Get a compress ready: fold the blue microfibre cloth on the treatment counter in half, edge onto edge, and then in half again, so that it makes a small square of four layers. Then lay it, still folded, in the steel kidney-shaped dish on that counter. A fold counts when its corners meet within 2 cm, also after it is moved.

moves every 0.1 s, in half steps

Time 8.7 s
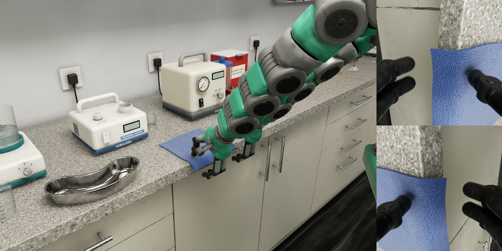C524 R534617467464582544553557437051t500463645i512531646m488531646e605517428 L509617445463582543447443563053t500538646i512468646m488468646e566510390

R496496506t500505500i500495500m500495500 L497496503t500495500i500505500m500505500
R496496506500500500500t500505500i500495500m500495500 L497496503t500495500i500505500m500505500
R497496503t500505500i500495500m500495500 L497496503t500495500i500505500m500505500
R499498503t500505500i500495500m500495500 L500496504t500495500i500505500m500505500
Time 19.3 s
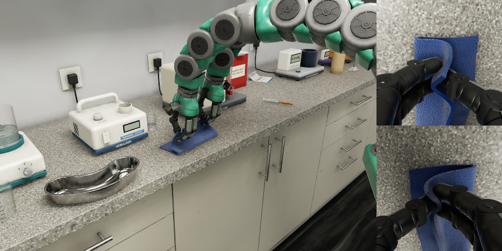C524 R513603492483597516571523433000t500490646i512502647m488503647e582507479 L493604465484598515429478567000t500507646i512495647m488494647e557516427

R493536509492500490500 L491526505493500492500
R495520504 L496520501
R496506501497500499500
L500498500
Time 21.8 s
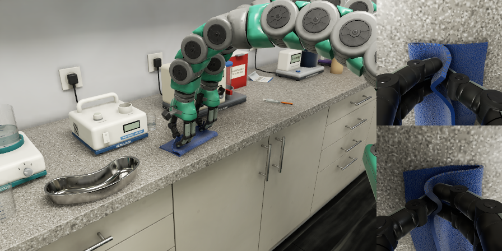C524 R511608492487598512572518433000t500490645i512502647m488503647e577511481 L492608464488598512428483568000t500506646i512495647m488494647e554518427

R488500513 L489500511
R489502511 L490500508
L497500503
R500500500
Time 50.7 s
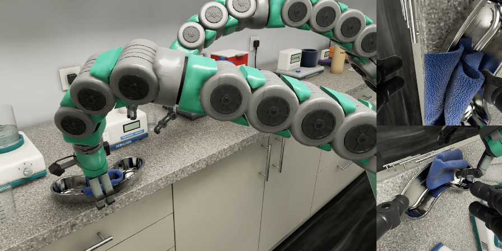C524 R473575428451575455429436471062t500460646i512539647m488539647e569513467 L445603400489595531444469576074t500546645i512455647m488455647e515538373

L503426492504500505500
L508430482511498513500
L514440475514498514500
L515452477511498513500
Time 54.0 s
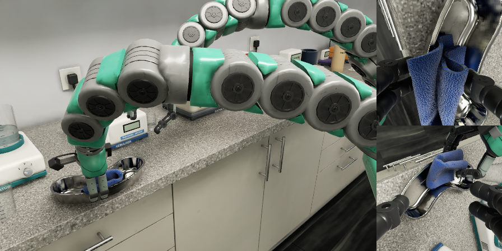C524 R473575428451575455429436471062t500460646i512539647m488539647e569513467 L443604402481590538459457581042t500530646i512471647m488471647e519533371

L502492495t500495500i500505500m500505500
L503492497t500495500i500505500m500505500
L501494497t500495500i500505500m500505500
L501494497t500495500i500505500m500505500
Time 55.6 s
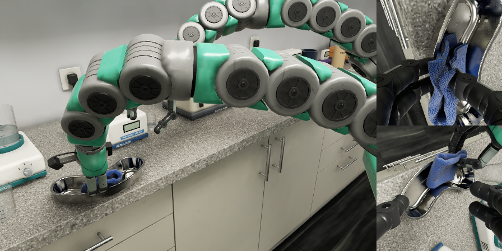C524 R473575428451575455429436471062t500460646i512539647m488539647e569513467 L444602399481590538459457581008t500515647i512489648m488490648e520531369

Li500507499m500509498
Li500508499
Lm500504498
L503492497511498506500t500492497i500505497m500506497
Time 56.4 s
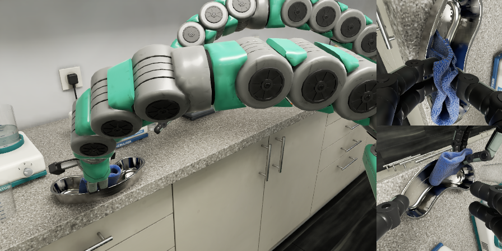C524 R473574428451575455429436471062t500460646i512539647m488539647e569513467 L445598398471578556464437569005t500516647i512494647m488494648e525527361

R500500500 L506484493527500515500
L502488495519500510500
hold
hold
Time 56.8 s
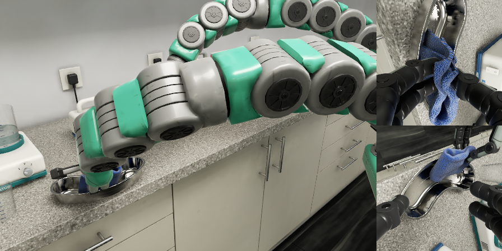C524 R473575428451575455429436471062t500460646i512539647m488539647e569513467 L445596398467570564468428562005t500516647i512494647m488495648e529528354

L500500500
L500500500
hold
hold
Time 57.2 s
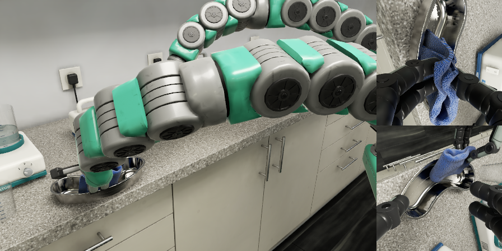C524 R473575428451575455429436471062t500460646i512539647m488539647e569513467 L445596398467570564468428562005t500516647i512494647m488495648e529528354

hold
hold
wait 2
R522498513502498499500 L501476502497496497500
R548494529504496500500 L503450503494490496500
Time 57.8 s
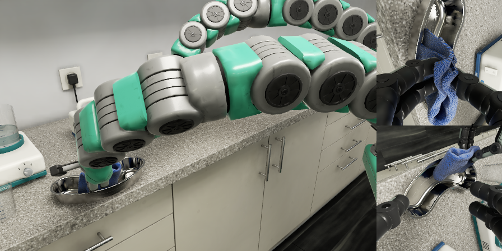C524 R476575429452575455429436469062t500460646i512539647m488539647e571512467 L445592398467571562466430562005t500516647i512494647m488495648e529527355

R570490542506494500500 L507432506492488495500
R581486548507492502500 L511434513491486493500
R587486552509492501500 L522440530491488493500
R591486553511492500500 L538452548492490495500
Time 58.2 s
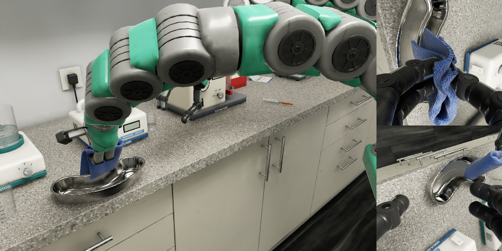C524 R491572438452576457432437464062t500460646i512539647m488539647e585501473 L448581401465576555458435563005t500516647i512494647m488495648e534515361

R590490555510492498500 L553476565492492495500
R591486557508492499500 L564492578492492495500
R590488555510492498500 L568498583494492496500e557454576
R588486556511494500500 L569500585494494496500
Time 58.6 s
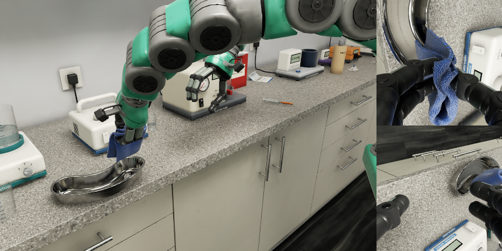C524 R512570450455579459434439455062t500460646i512539647m488539647e601493481 L462578418464580548452440564005t500516647i512494647m488494648e546505374

R588488556511494500500e576466524 L568502581493494494500
R587488559508492499500e577470526 L569500585493496494500
R588490560510492498500e573474528 L569500585493496494500
R586492561509494496500e573476528 L564502582494494496500
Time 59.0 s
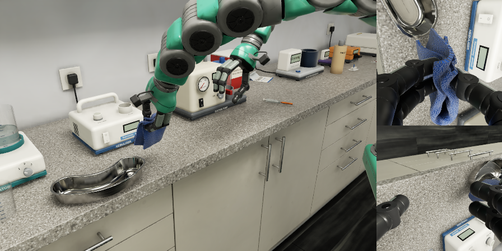C524 R531568462456581462437442448062t500460646i512539647m488539647e618487487 L477578435466583543447445565005t500516647i512494647m488494648e557499391

R584496562510496494500 L557516575494494496500
R583496564509498490500 L551528564
R584500566508500488500 L537540552
R584502568508500488500 L528550545499500498500
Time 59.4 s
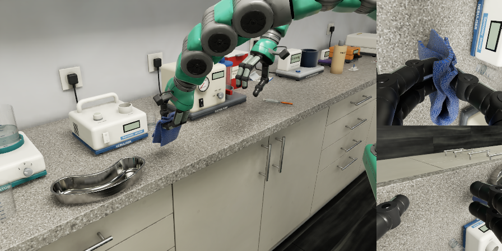C524 R549568475461586466435448445062t500460646i512539647m488539647e632483492 L486585448465585540445447565005t500516647i512494647m488494648e565499403

R582502569510500487500 L525558531
R581502570510500487500 L523558521502500499500
R580502568510500487500 L519552505507500506500
R580500568509500490500 L521550492510500509500
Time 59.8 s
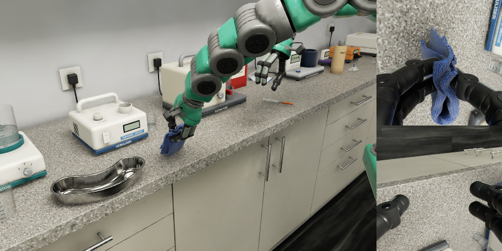C524 R566569489467590472432457441062t500460646i512539647m488539647e644480495 L490597451464583543446444563005t500516647i512494647m488494648e565503405

R579502566508500488500 L521546481513498510500
R576504563508500488500e539492502 L522546479513498510500
R563504553509500490500 L521540477510500509500
R546500540508502493500 L521536477507500508500
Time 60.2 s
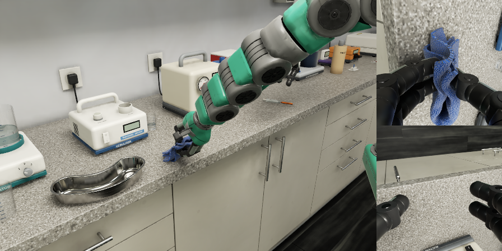C524 R581570500472593476429464439062t500460646i512539647m488539647e653479497 L495605447459577550450436558005t500516647i512494647m488495648e563508391

R524498523 L518530476507498508500
R508500510 L519530478507500506500
L517526478507500506500
L518524480504500505500
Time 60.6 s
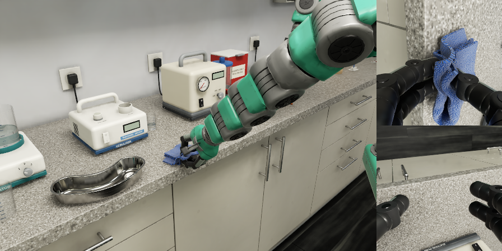C524 R583570502474594478429465439062t500460646i512539647m488539647e655479497 L499611442455572553453430555005t500516647i512494647m488495648e561515375

L512514487
L502504495501500502500
hold
hold
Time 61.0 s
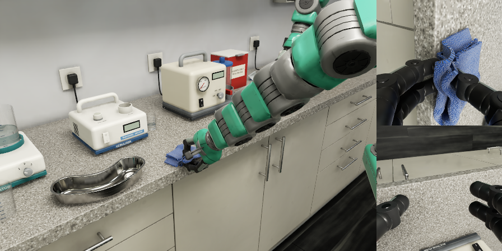C524 R583570502474594478428466439062t500460646i512539647m488539647e655479496 L500612441455571554454430554005t500516647i512494647m488495648e561518371

L501500497t500485494i500510496
L502498495t500491496i500502498m500503497
L504498494t500504498i500488499m500488499
L504500494t500512499i500483500m500483499
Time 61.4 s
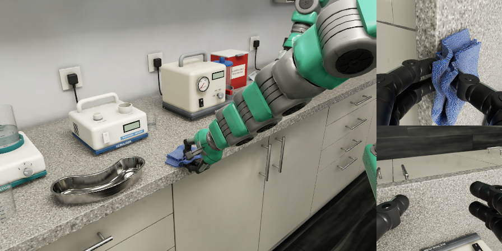C524 R583570502474594478428466439062t500460646i512539647m488539647e655479496 L500612440455571554454430554011t500517646i512489646m488490647e562518370

L504500494t500514499i500479499m500480499
L505500496t500512500i500483500m500483500
L505500496t500505500i500492500m500491500
L505500496t500501500
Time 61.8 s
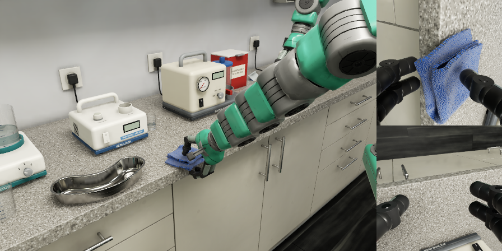C524 R583570502474594478428466439062t500460646i512539647m488539647e655479496 L501612439454571554454430554042t500530645i512471646m488472646e562518369

L505498496t500499500
L505498496
L505500496
L504496494
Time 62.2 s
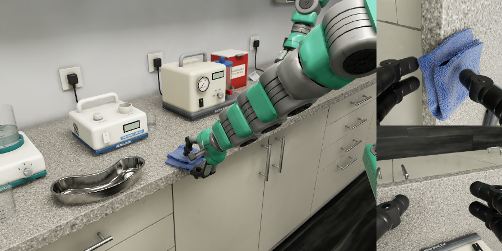C524 R583570502474594478428466439062t500460646i512539647m488539647e655479496 L502612438455571554454430554041t500529645i512472647m488472646e563517368

L504478494494510500500
L504458494487520499500
L502452499482528498500
L498458505481530501500
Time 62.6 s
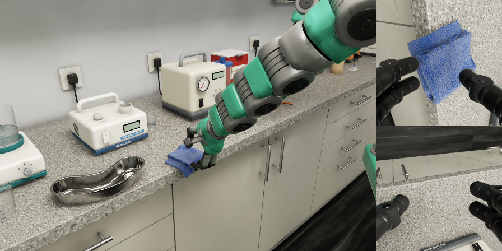C524 R583570502474594478428466439062t500460646i512539647m488539647e655479496 L503604438462576553463436567041t500529645i512472647m488472646e567508375

L497472510481532501500
L497484510480532499500
L495490508480532499500
L497494510480532499500
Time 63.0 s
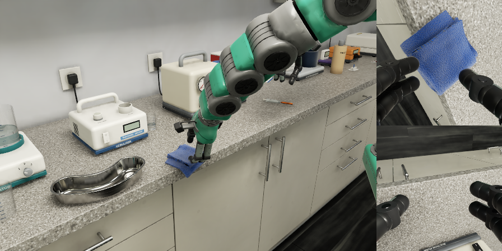C524 R583570502474594478428466439062t500460646i512539647m488539647e655479496 L503601439474584548480447582041t500529645i512472647m488472646e566502385

L496492512481532501500
L496494512481532501500
L492492514483532500500
L494494513480532499500
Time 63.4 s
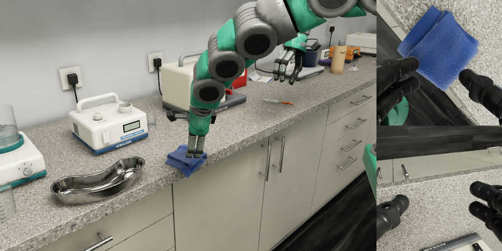C524 R583570502474594478428466439062t500460646i512539647m488539647e655479496 L502599442485590541500459591041t500529645i512472647m488472646e563502394

L497496514480532499500
L495494515481532501500
L495494515483530500500
L494494513481530501500
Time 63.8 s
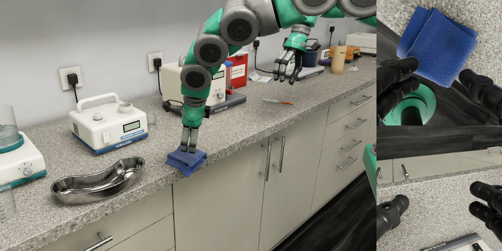C524 R583570502474594478428466439062t500460646i512539647m488539647e655479496 L501598445492595530522472594041t500529645i512472647m488472646e559502403

L495496515480532499500
L495494515480532499500
L495496515481532501500
L495494515481530501500
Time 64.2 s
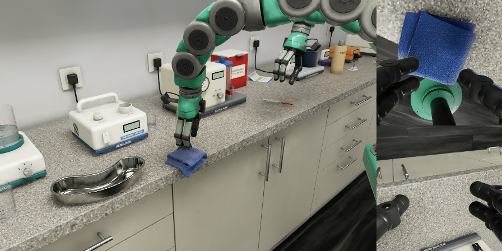C524 R583570502474594478428466439062t500460646i512539647m488539647e655479496 L500597447497598517543485589041t500529645i512472647m488472646e556504411

L495496515480530499500
L497494514480532499500
L498496516481532501500
L497494514483530500500
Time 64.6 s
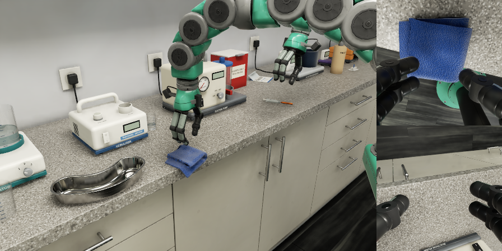C524 R583570502474594478428466439062t500460646i512539647m488539647e655479496 L499596450500600504562497578041t500529645i512472647m488472646e554508420

L499498509489518500500
L499500503496506500500
L498500501
hold
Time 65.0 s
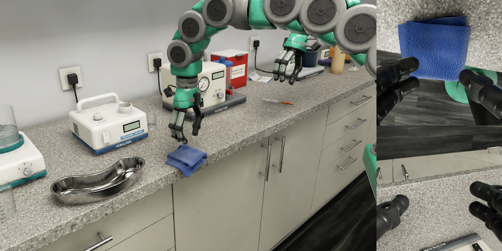C524 R583570502474594478428466439062t500460646i512539647m488539647e655479496 L499596451500600500566500575041t500529645i512472647m488472646e553509423

L500502500t500497500i500503500m500502500
L499514503t500492500i500508500m500508500
L500526504t500488500i500512500m500512500
L500534504t500490500i500511500m500511500
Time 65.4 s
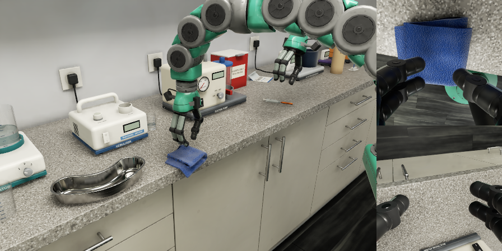C524 R583570502474594478428466439062t500460646i512539647m488539647e655479496 L499600451500600500566500575024t500521646i512480647m488480647e553511423

L500534504t500496499i500503499m500502499
L500534504t500499500i500502500m500501500
L500534504t500499500i500501500m500501500
L500532504t500494498i500505499m500505499
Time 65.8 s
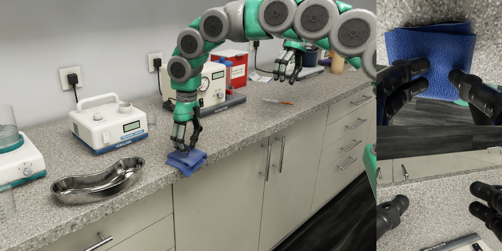C524 R583570502474594478428466439062t500460646i512539647m488539647e655479496 L499607452501600500566500575018t500518645i512483646m488482646e551514425

L500530504501502502500t500498500i500502500m500503500
L501518502t500497499i500503499
Lt500502501i500500501
Lt500499500i500501500m500501500
Lt500496499i500503499m500503499
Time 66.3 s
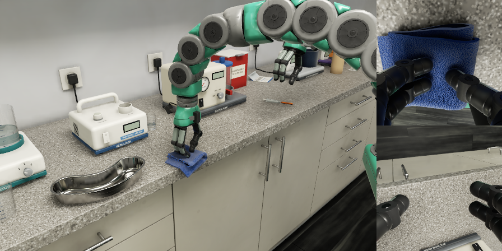C524 R583570502474594478428466439062t500460646i512539647m488539647e655479496 L499610453500600500567500575013t500515645i512486646m488485646e551516426

Li500504499m500504499
L500502500i500503499m500503499
Lt500499500i500501500m500501500
Lt500501500
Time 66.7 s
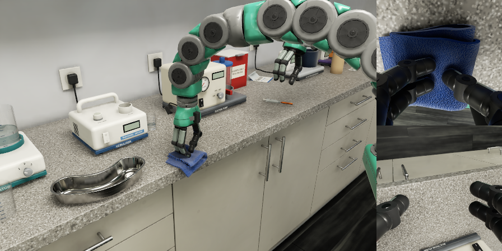C524 R583570502474594478428466439062t500460646i512539647m488539647e655479496 L499610453500600500567500575006t500511644i512488645m488488645e551516426

L500500500500498500500t500501501i500499501m500499501
L500502500500490500500t500502501
L500502500500480500500
L500502500500470500500
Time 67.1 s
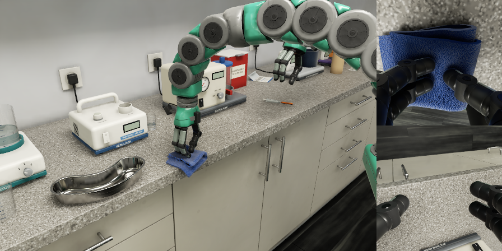C524 R583570502474594478428466439062t500460646i512539647m488539647e655479496 L499610453500600500561500579008t500513645i512488646m488487646e551516426

L500502500500460500500
L500502500500454500500
L500502500500450500500
L500504500500448500500
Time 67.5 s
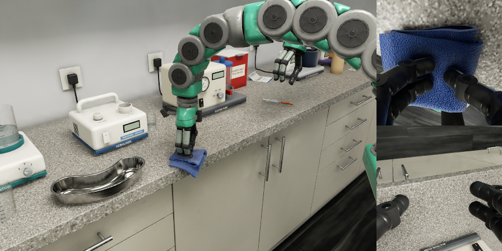C524 R583570502474594478428466439062t500460646i512539647m488539647e655479496 L499610453500600500533500594009t500513645i512488646m488487646e551516426

L500504500500446500500m500499500
L500502500500444500500
L500502500500444500500
L500502500500446500500
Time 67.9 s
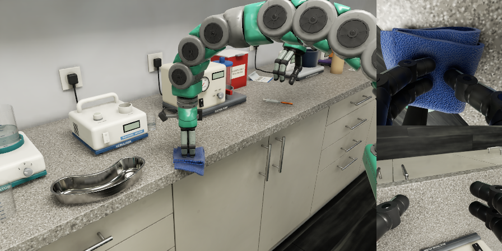C524 R583570502474594478428466439062t500460646i512539647m488539647e655479496 L499611453499600500494500600009t500513645i512488646m488486646e551516426

L500502500500446500500
L500504500500446500500t500501501
L500504500500448500500
L500502500502452499500
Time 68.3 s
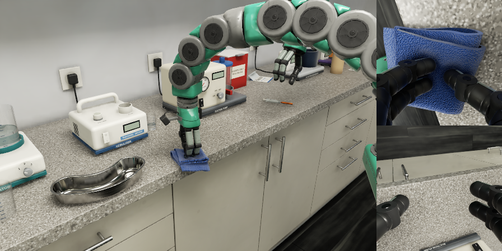C524 R583570502474594478428466439062t500460646i512539647m488539647e655479496 L499611453499600500461500592009t500513645i512489646m488486646e551517426

L500502500502458499500
L500504500499468498500
L500504500499478498500
L499504498500488500500
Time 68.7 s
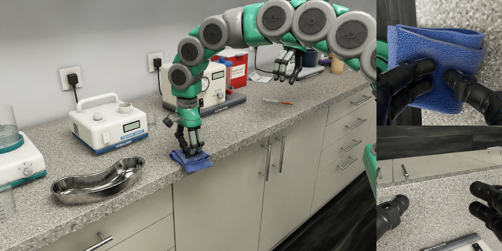C524 R583570502474594478428466439062t500460646i512539647m488539647e655479496 L499611453500600500437500577009t500513645i512489646m488486646e551517426

hold
hold
L500502500
L500502500500500500500
L503504497500494500500
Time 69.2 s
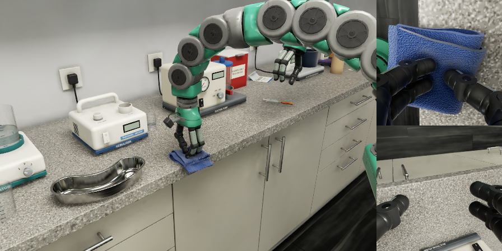C524 R583570502474594478428466439062t500460646i512539647m488539647e655479496 L499611453500600500434500575008t500513645i512489646m488486646e551517426

L505504496500488500500
L505502496500484500500m500500501
L503502497500486500500
L501504497500490500500
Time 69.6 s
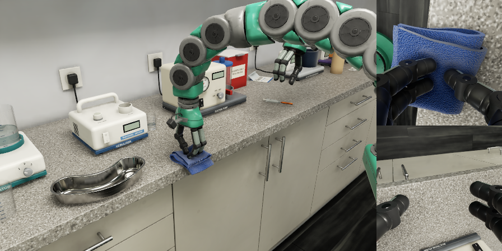C524 R583570502474594478428466439062t500460646i512539647m488539647e655479496 L500611452500600500427500568008t500513645i512489646m488487646e552516426

hold
hold
hold
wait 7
L504484494511504511500
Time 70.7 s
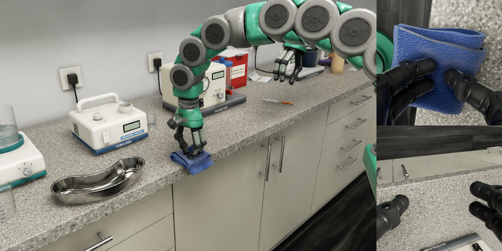C524 R583570502474594478428466439062t500460646i512539647m488539647e655479496 L500611452499600501426499567008t500513645i512489646m488487646e552516426

L508466488523508521500t500504500i500495501m500496500
L512464482527508526500t500512501i500487502m500488501
L515474477527508526500t500519500i500481501m500482500
L518486469527508526500t500517500i500482500m500483500
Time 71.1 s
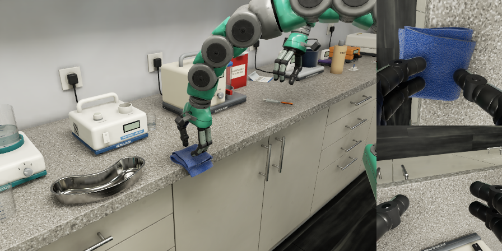C524 R583570502474594478428466439062t500460646i512539647m488539647e655479496 L502604448481596521433472568035t500527646i512476647m488475647e564505416

L523494465528508528500
L524498463528506528500
L524506463527506526500m500498500
L517514472527506526500
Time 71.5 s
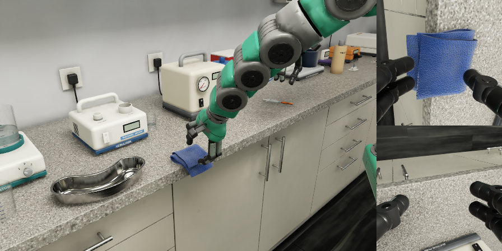C524 R583570502474594478428465439062t500460646i512539647m488539647e655479497 L506604442467586538442449564050t500534646i512467647m488467647e570502394

L511524485524506523500
L505516496515504516500
hold
hold
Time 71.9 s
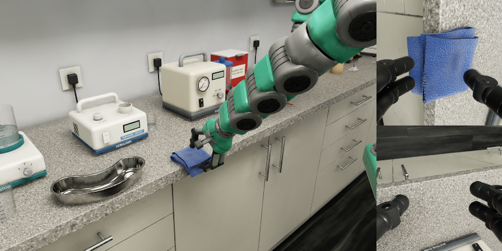C524 R583570502474594478428466439062t500460646i512539647m488539647e655479496 L507607440459577549451436559050t500534646i512467647m488467647e569508377

hold
hold
L500500500
L499508503t500495500i500505500m500505500
L498520505
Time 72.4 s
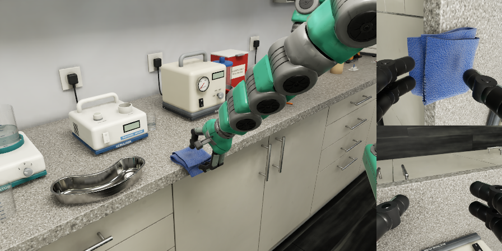C524 R583570502474594478428466439062t500460646i512539647m488539647e655479496 L507608441459577549451436559047t500532646i512468647m488469647e569508377

L497528508502498499500t500495500i500505500m500505500
L493528509t500494500i500505500m500506500
L492522512t500494500i500505500m500506500
L491514514t500494500i500505500m500506500
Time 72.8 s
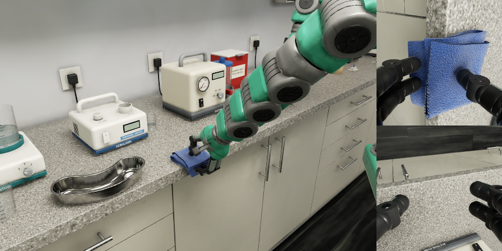C524 R583570502474594478428466439062t500460646i512539647m488539647e655479496 L505613443459577549450436558034t500525646i512474647m488475647e565513378

L490508513t500494500i500505500m500506500
L489504511t500494500i500505500m500506500
L493500509t500495500i500505500m500506500
L496496506t500495500i500505500m500506500
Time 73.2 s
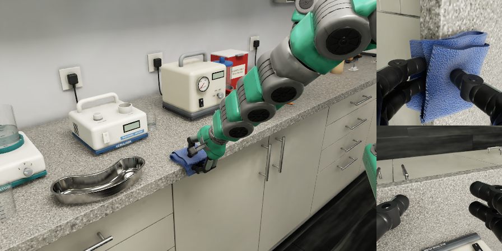C524 R583570502474594478428466439062t500460646i512539647m488539647e655479496 L504614445459577549450436558023t500520646i512479647m488481647e563514381

L498494501t500494500i500505500m500506500
L501494497t500494500i500506500m500506500
L501494497t500494500i500506500m500506500
L501494497t500494500i500506500m500506500
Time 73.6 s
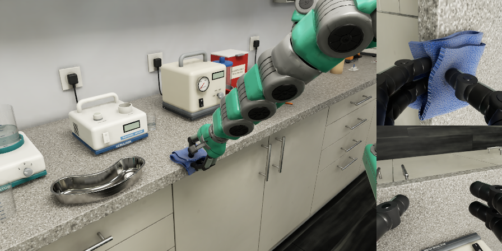C524 R583570502474594478428466439062t500460646i512539647m488539647e655479496 L504612445459577549450436558011t500514646i512485647m488487647e564513381

L503494497t500493499i500506499m500507499
L503494497t500493499i500506499m500507499
L501496497t500497499i500506500m500508499
L501498497i500506500m500508499
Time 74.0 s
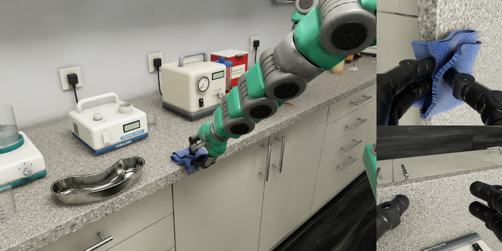C524 R583570502474594478428466439062t500460646i512539647m488539647e655479496 L504611444459577549450436558007t500513647i512489648m488490648e565512380

Li500507499m500504498
Li500508499
Li500508499
Li500508499m500502499
